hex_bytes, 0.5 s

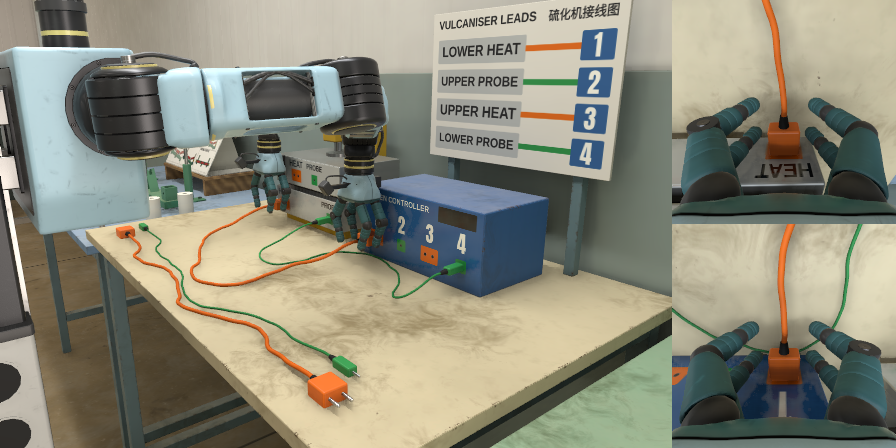R 40 325 1046, -2 100 -1, -59 0 81, 51, tips 19 -33 131, 19 34 131, -19 34 131, -19 -33 131. L -173 323 1345, -3 100 -1, -57 -1 82, 50, tips 19 33 131, 19 -33 131, -19 -34 131, -19 33 131. Base. Camera 375, 0 27 96, 100 1 0

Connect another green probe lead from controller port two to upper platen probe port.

8138045E18008008008B380080080080080080080080080080080080080F8075E68008008008D1800800800800800800800800800800800800800800800
